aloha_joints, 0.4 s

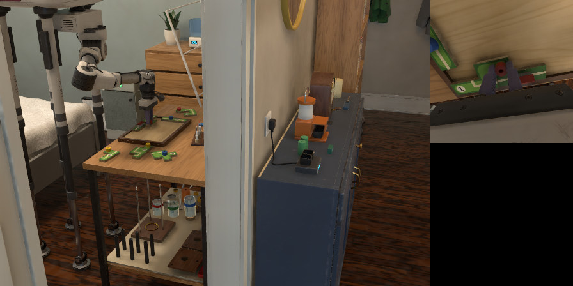R joints 70 85 -114 144 68 -81 -103, 502 14 19, -1 0 -100, 0 -100 0, 21. Torso joints 680. Base. Camera 1566 -1974 820, -32 87 -38, 94 34 -1
[1.218, 1.478, -1.984, 2.517, 1.183, -1.412, -1.791, 0.19, 0.680, 0.000, 0.000, 0.000]

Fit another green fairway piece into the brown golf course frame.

[1.216, 1.471, -1.999, 2.512, 1.168, -1.407, -1.790, 0.00, 0.680, 0.000, 0.000, 0.000]
